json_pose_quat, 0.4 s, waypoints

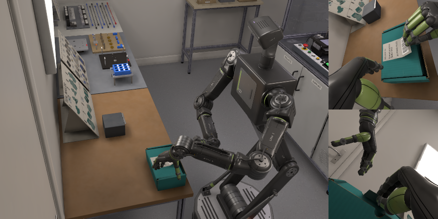R 477 93 100, 90 10 -43, 42 6 90, 0, tips 15 39 123, 20 50 124, 5 49 125, -12 50 121, -28 49 110. L 541 217 140, -4 15 -99, -45 88 15, 96, tips 15 12 123, 21 -104 125, 4 -106 125, -12 -107 122, -28 -104 102. Base. Camera 908 1225 1278, -25 -76 -60, -96 28 4
{"right": {"position": [0.477, 0.093, 0.100], "rotation": [0.360, 0.561, 0.632, 0.395], "gripper": 0.000, "thumb": [0.015, 0.039, 0.123], "index": [0.020, 0.050, 0.124], "middle": [0.005, 0.049, 0.125], "ring": [-0.012, 0.050, 0.121], "little": [-0.028, 0.049, 0.110]}, "left": {"position": [0.541, 0.217, 0.140], "rotation": [0.001, -0.233, 0.969, 0.079], "gripper": 0.096, "thumb": [0.015, 0.012, 0.123], "index": [0.021, -0.104, 0.125], "middle": [0.004, -0.106, 0.125], "ring": [-0.012, -0.107, 0.122], "little": [-0.028, -0.104, 0.102]}, "base": [0.000, 0.000, 0.000]}

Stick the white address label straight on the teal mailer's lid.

{"right": {"thumb": [0.015, 0.048, 0.120], "index": [0.020, 0.044, 0.121], "middle": [0.005, 0.045, 0.122], "ring": [-0.013, 0.050, 0.121]}, "left": {"position": [0.566, 0.157, 0.116], "rotation": [0.030, -0.161, 0.984, 0.073], "thumb": [0.014, 0.012, 0.123], "index": [0.021, -0.105, 0.125], "middle": [0.004, -0.106, 0.126], "little": [-0.028, -0.105, 0.102]}}
